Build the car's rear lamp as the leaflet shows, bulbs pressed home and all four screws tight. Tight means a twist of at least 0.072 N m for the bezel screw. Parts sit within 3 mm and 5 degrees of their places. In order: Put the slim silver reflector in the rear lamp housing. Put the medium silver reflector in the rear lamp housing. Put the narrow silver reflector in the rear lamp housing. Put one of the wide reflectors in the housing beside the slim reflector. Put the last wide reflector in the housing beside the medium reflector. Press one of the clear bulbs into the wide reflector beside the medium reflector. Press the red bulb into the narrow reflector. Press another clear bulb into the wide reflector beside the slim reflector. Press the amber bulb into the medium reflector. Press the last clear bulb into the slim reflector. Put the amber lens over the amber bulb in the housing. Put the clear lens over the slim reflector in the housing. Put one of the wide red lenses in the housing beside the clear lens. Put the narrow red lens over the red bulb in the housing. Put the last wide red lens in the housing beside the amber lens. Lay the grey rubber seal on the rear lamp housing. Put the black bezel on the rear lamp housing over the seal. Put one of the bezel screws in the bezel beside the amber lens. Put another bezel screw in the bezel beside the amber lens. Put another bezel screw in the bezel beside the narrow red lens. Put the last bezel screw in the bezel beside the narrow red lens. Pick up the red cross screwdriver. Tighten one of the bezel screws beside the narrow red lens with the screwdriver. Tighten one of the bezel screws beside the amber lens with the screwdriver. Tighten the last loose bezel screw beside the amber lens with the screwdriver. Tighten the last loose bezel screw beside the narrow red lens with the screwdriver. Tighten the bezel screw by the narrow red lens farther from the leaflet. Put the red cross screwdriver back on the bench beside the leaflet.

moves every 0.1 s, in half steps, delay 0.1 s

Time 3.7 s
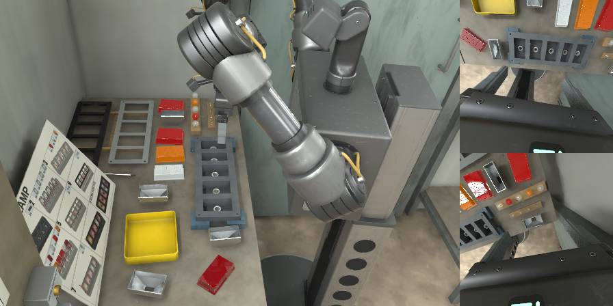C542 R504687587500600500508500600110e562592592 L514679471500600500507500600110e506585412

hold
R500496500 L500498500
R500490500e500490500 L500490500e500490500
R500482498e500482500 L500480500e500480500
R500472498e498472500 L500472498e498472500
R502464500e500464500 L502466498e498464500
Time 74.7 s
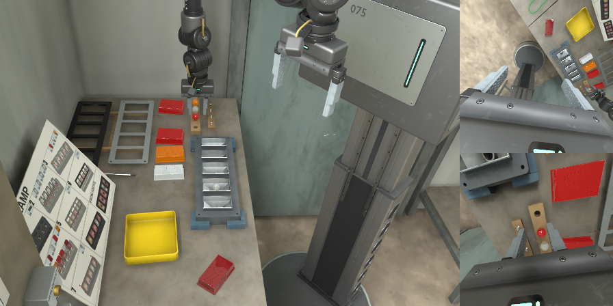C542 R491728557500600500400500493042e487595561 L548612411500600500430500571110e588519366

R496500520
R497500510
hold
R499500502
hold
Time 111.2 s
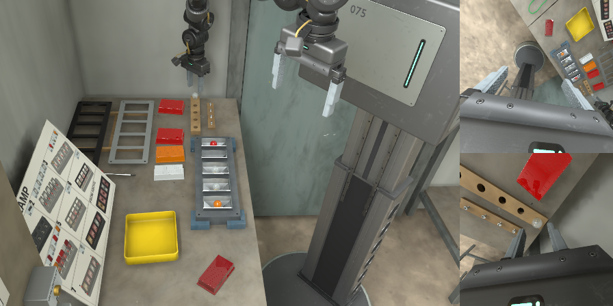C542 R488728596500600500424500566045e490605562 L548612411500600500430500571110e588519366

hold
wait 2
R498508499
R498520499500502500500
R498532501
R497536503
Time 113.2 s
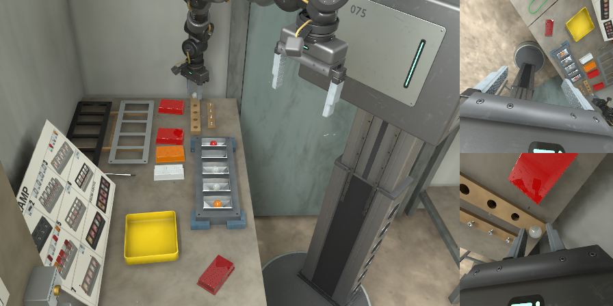C542 R487738597500600500425500566039e493616561 L548612411500600500430500571110e588519366

hold
hold
R500500500
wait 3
R501486498
R499470498
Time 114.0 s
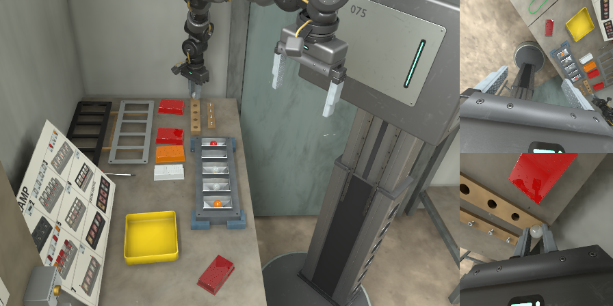C542 R487738597500600500425500566023e493616561 L548612411500600500430500571110e588519366

R498450499
R501438498
R503440490500498500500
R506452479500494500500
R511470464500490500500
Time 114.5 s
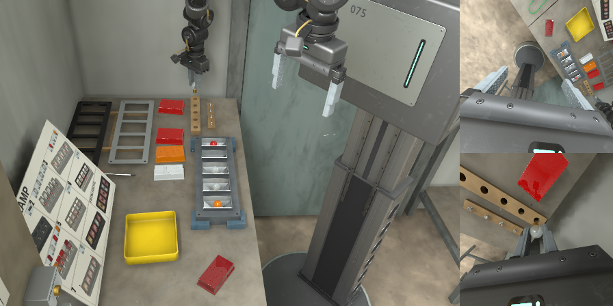C542 R487724595499600500424499565023e489602563 L548612411500600500430500571110e588519366

R515488448501488498500
R519496428501482498500
R524498411500478500500
R526498397498474499500
R530498392498474499500
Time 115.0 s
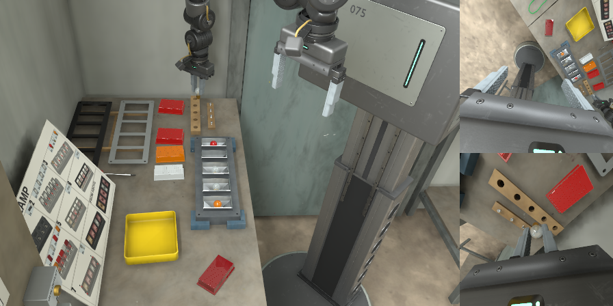C542 R493721574500600500414500550023e488590563 L548612411500600500430500571110e588519366

R531500388500474500500
R528502390500474500500
R527502389501472498500
R528502391501472498500
R528502391500472500500
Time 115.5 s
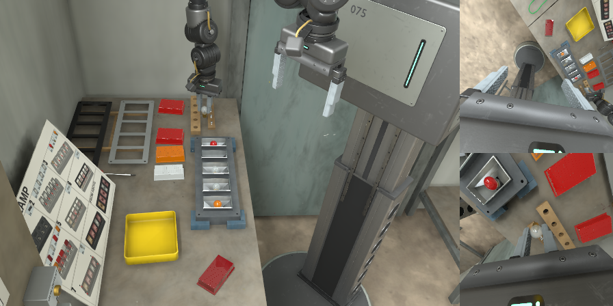C542 R499721547500600500404500529023e487590562 L548612411500600500430500571110e588519366

R527502389500474500500
R528500390500474500500
R528498390498474499500e481554467
R524498405501476498500
R518500418500480500500
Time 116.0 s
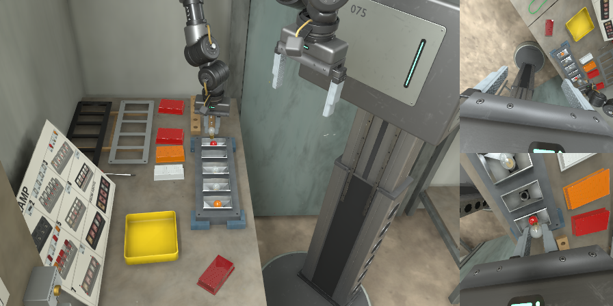C542 R506721518500600500400500505023e484602557 L548612411500600500430500571110e588519366

R517512436500484500500
R510522451500488500500
R506530473
R503532488500498500500
R502524499
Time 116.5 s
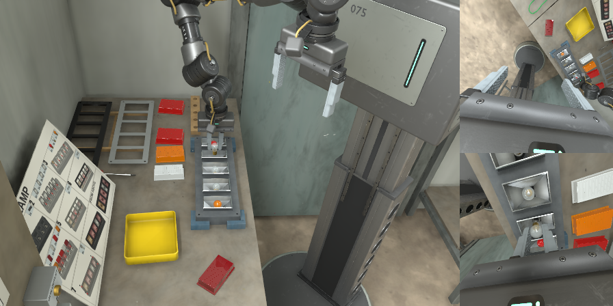C542 R509726505500600500400500494023e480615548 L548612411500600500430500571110e588519366

R501514502
hold
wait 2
R500500500
hold
hold
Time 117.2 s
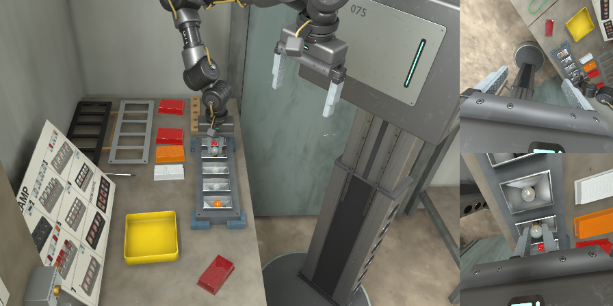C542 R509729505500600500400500493023e480617547 L548612411500600500430500571110e588519366

hold
R501508502499500504500
R499514504496500507500
R499516504496500507500
R499514502
R500512500499500502500
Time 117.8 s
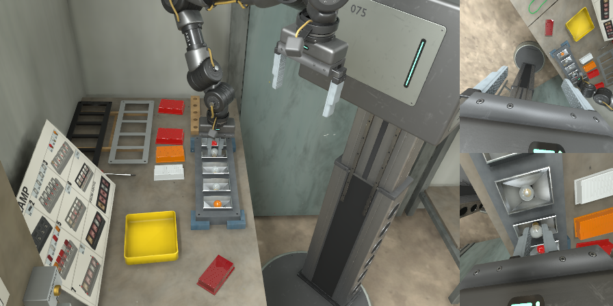C542 R509732506496600498400496493023e481618547 L548612411500600500430500571110e588519366

R500512500
R500512500
R499516502
R499514502
R499512502
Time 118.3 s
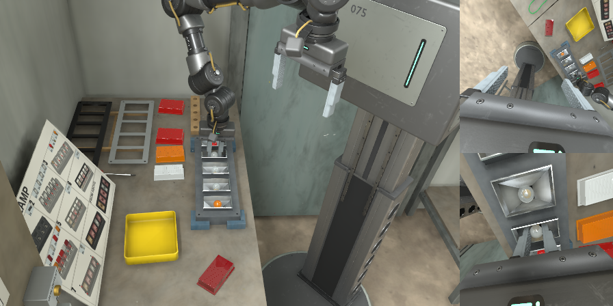C542 R509736505496600498400495494023e482621547 L548612411500600500430500571110e588519366

R499508502
hold
hold
hold
R499504504
R499500504
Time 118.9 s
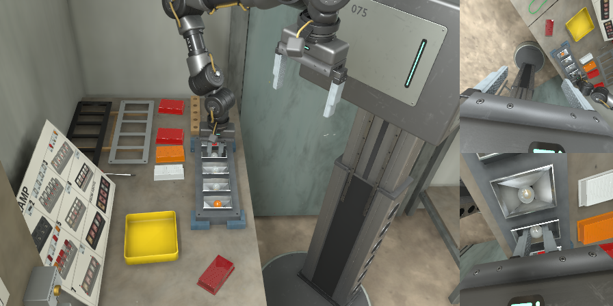C542 R509736505495600498400495493023e482622546 L548613411500600500430500571110e587519366

R499498504
R499496504
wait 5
R501498504
R501500504500500500515
R501500504500500500510
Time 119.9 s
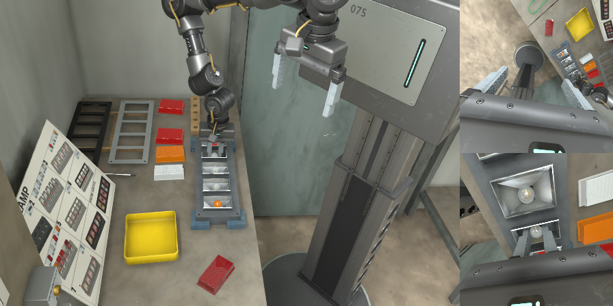C542 R509736505496600498400495494023e482622546 L548612411500600500430500571110e588519366

hold
hold
R500496500
R498486499
R498474499500500500503
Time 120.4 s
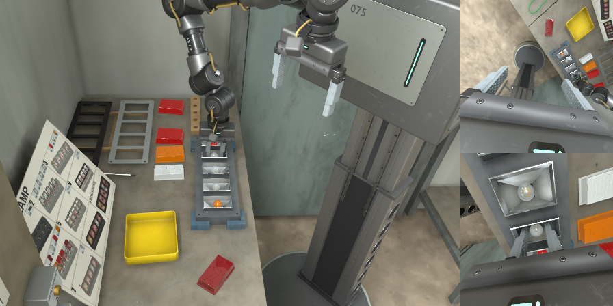C542 R509736506496600498400495494033e482621547 L548612411500600500430500571110e587519366

R493462502
R484460504502498501513
R471470506
R458486508501498498516
R443496510501498496500
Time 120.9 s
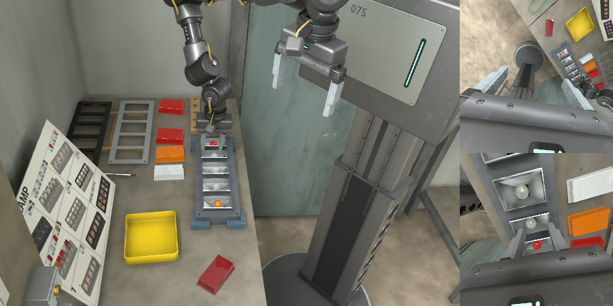C542 R505728507495600498400495493046e481614550 L548612411500600500430500571110e587519366

R430500513501496496524
R412502516501494498500
R404504520503494497522
R411502518503496497500
R428502516501496498507
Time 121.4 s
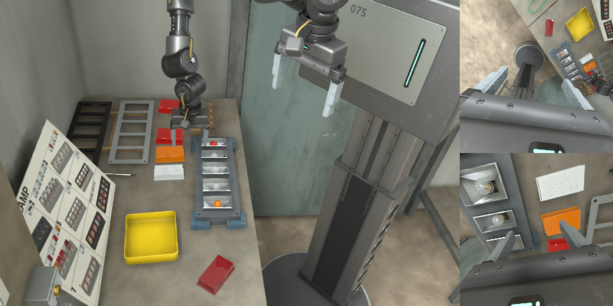C542 R483728511499600499401499488098e480608550 L548612411500600500430500571110e588519366

R449502512501498498500
R462502508
R478502504
R487500502502498501500
hold
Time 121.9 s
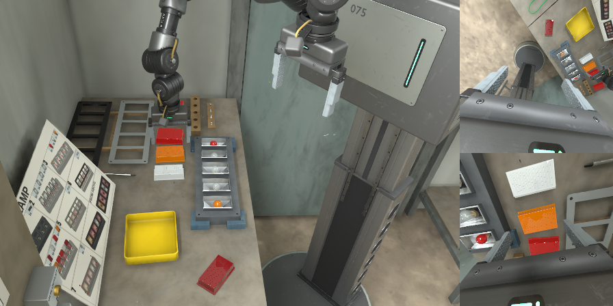C542 R472728514500600500401500487104e479607549 L548612411500600500430500571110e588519366

R498500499500500500505
hold
hold
R502500501500500500497
hold
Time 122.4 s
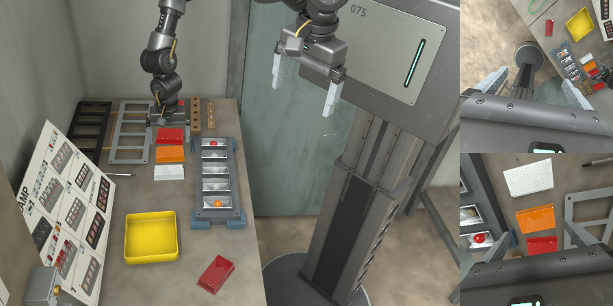C542 R471728514501600500401501486109e479608549 L548612411500600500430500571110e588519366

hold
hold
hold
hold
R500512500
R500528500499500502500
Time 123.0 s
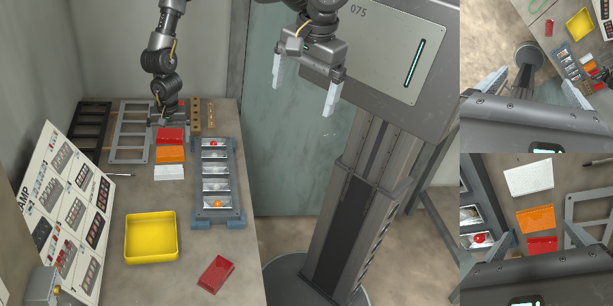C542 R471729514501600500401501486106e479608549 L548612411500600500430500571110e588519366

R501542498
R501548498e494534477
R501544498e494530477
R500530500
R501520502
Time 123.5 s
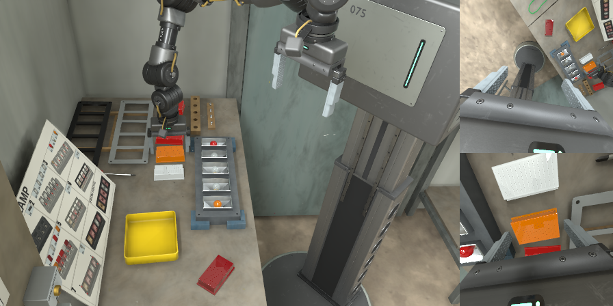C542 R471740514500600500401500486106e478615545 L548612411500600500430500571110e588519366

R502510501
R500504500
hold
hold
R500500500500500500477
hold
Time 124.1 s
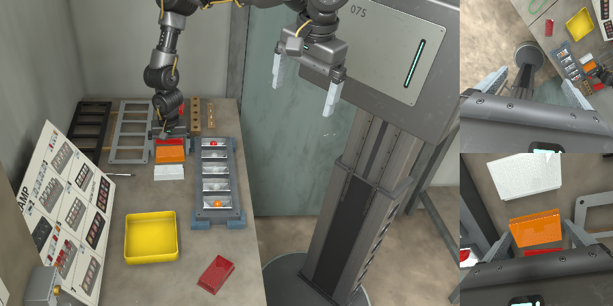C542 R471742514500600500401500486106e478617544 L548612411500600500430500571110e588519366

hold
hold
hold
hold
R500486500500500500493
R500470500500500500504
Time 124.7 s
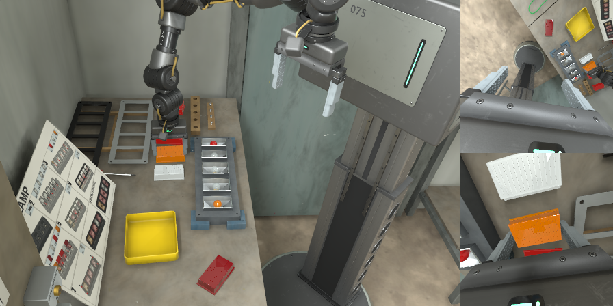C542 R471742514500600500401500486090e478617544 L548612411500600500430500571110e588519366

R500452500
R500440500
R504442495
R508454486
R518472474
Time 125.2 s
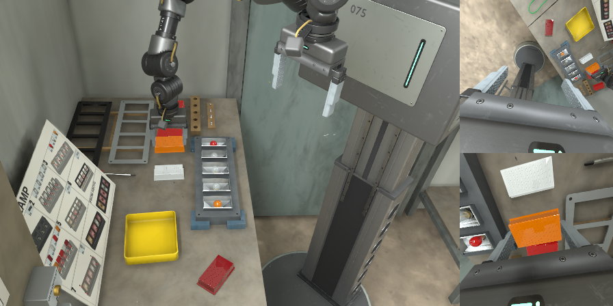C542 R471730514500600500401500486090e479608549 L548612411500600500430500571110e588519366

R526484460500502500500
R537494446
R545500432500502500500
R552502422500504500500
R557502415
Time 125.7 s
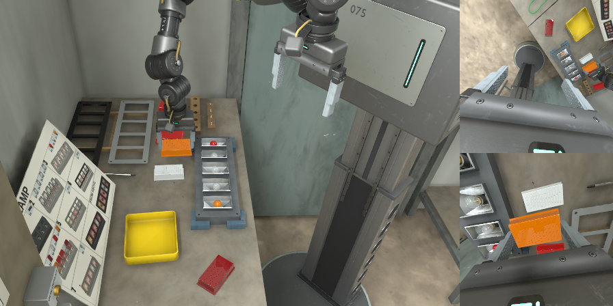C542 R479726502500600500401500488090e477611546 L548612411500600500430500571110e588519366

R560502411501502498500e481550432
R562502412501502498500e481552422
R562502412500502500500e485554416
R562500416500502500500e489552409
R563500414500504500500e494554400
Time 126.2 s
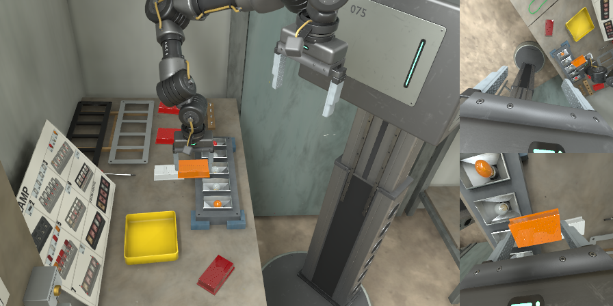C542 R495726478500600500400500490090e472624528 L548613411500600500430500571110e588519366

R561502414
R554502424
R543500440502502501500
R532500455
R522502469
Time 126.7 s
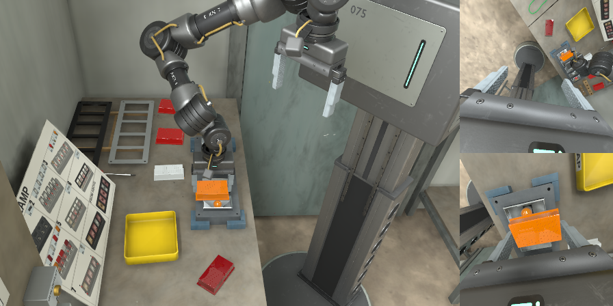C542 R509726458500600500400500493090e472636503 L548612411500600500430500571110e588519366

R514502481
R509500490
hold
hold
hold
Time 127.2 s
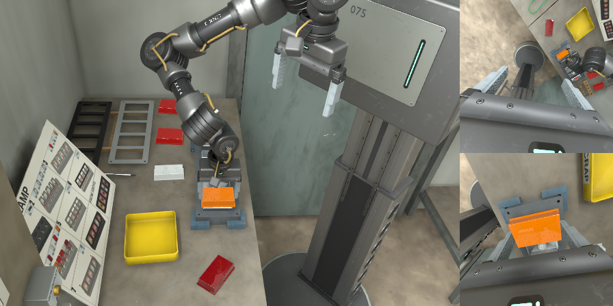C542 R512727453500600500400500493090e473639496 L548612411500600500430500571110e588519366

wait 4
R501508498
R501518498
R501518498
R500514500
R500512500
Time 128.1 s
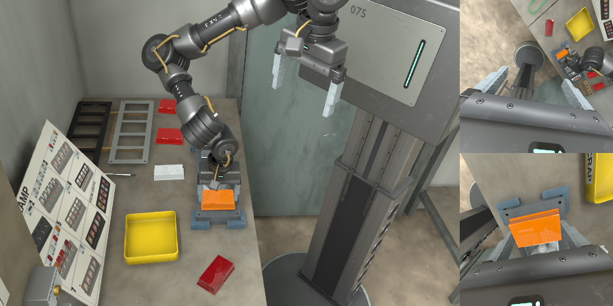C542 R512729452500600500400500493090e474640496 L548612411500600500430500571110e588519366

R500510500499502498500
R500506500
R500502500500500500500
hold
hold
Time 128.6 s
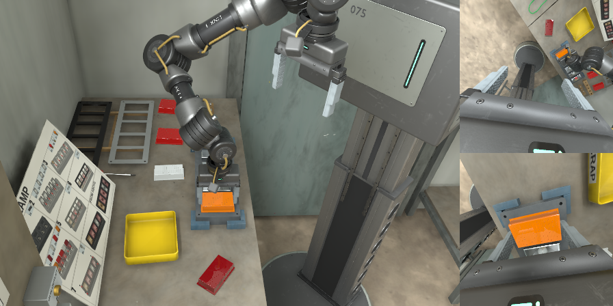C542 R512732452501600500400501493090e475641497 L548612411500600500430500571110e588519366

R502500499500500500514
R502500499500500500509
R500500500
hold
R500498500
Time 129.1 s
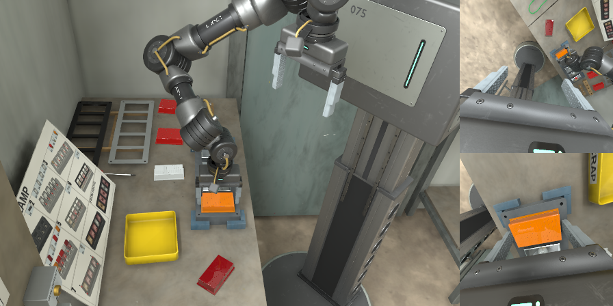C542 R512732452501600500400501493099e475641497 L548612411500600500430500571110e588519366

R500486500
R499472502
R491466510
R479466521500500500504
R469478533
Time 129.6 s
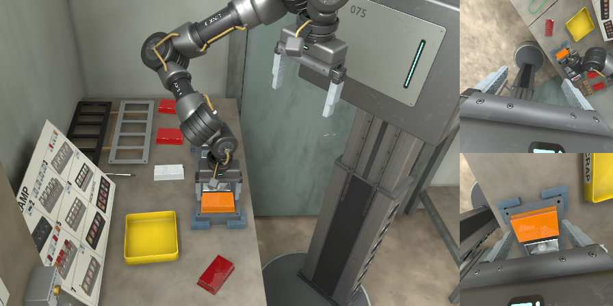C542 R512727453500600500400500493099e473639497 L548612411500600500430500571110e588519366

R461492541500498500503
R445500553e489462572
R431502563500498500500e492452585
R424504567500496500500
R423506571500496500503
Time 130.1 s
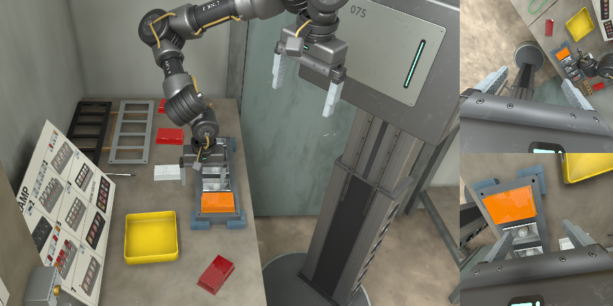C542 R499724465500600500400500492102e470629514 L548612411500600500430500571110e588519366

R423504575
R428502573500498500500
R435500564500498500500
R444500554499498502500
R459500540
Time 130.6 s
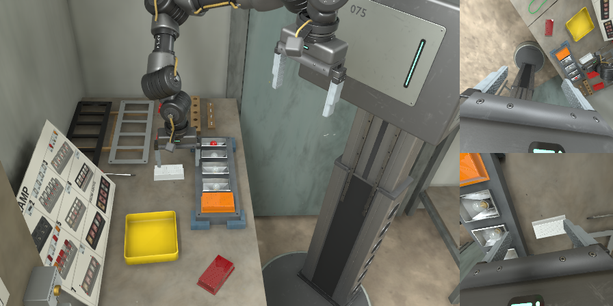C542 R479725485501600501401501489105e472618533 L548612411500600500430500571110e588519366

R471500529
R483500516500500500504
R491500510
R497500503
R500500500500500500497
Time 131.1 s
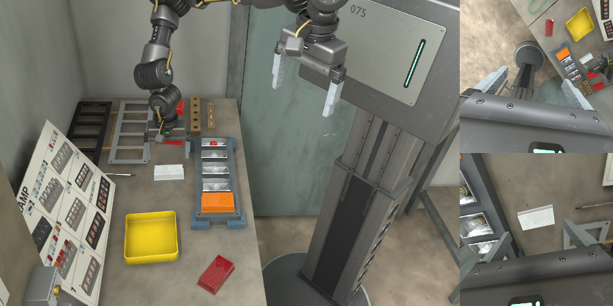C542 R472725492500600500401500489109e474615538 L548612411500600500430500571110e588519366

hold
hold
hold
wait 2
R500514500
R500530500
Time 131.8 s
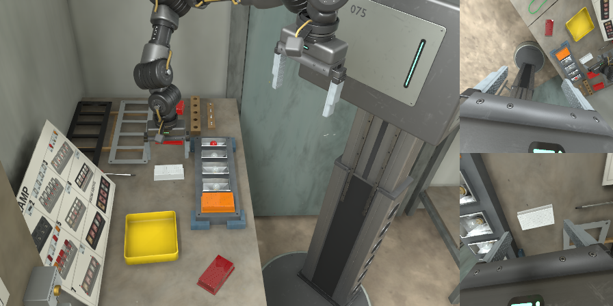C542 R472726492500600500401500489106e474615538 L548612411500600500430500571110e588519366

R500550500500498500500
R500560500
R500554500e502530480
R502540501e501520484
R500524500
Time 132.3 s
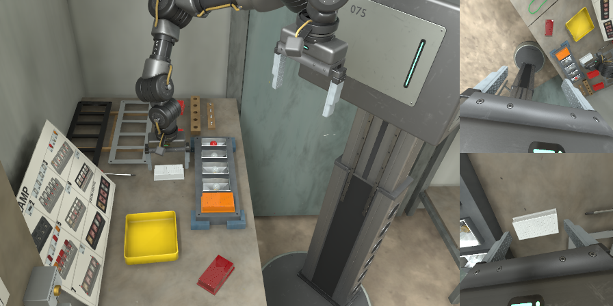C542 R472738492500600500401501488106e474622534 L548612411500600500430500571110e588519366

R502514501
hold
hold
R500500500498500499477
hold
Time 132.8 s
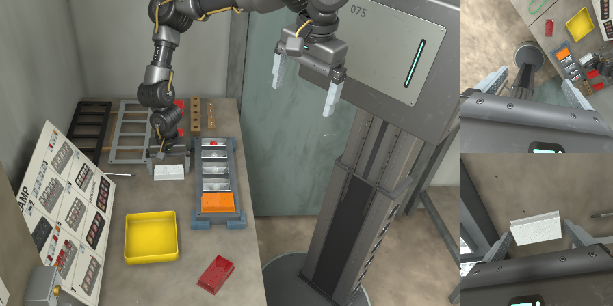C542 R472742492500600500401500488106e474624532 L548612411500600500430500571110e588519366

hold
hold
hold
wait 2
R501500498502500501504
hold
